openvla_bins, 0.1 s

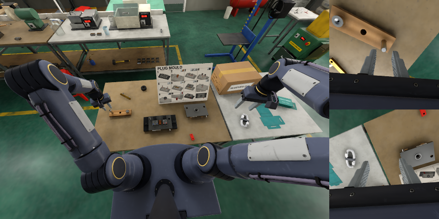R 397 -14 549, 0 50 86, -98 -16 9, 58. L -413 -12 796, 0 50 87, -89 40 -23, 30. Base. Camera 786, 0 -50 -86

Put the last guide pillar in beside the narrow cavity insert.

128 128 128 128 128 128 134 128 131 134 128 128 128 69 128 128 128
